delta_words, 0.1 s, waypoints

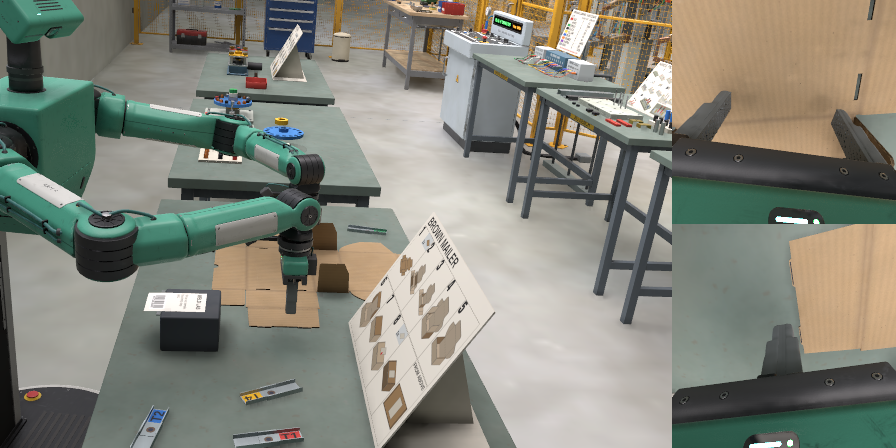R -32 702 1318, 0 100 -4, -11 4 99, 0. L -28 721 1653, 0 100 0, 15 0 99, 110. Base. Camera 760, 3 36 93, 100 -8 0

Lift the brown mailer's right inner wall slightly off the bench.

R down 36 away 2 tipaway 0 open 1 L left 1 down 25 tipnear 1 ccw 1 B500500500
